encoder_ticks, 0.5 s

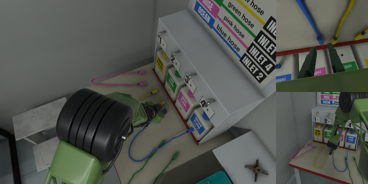R joints 2 55 104 45 -27 -21, 1003 -106 34, 61 -34 -72, 49 87 0, 32. Torso joints 705. Base. Camera 558 -154 1015, 44 19 -88, 39 -92 -1
2067,2674,3236,2558,1736,1811,32,705,0,0,2048

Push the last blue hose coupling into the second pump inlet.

2071,2701,3221,2521,1728,1839,32,705,0,0,2048
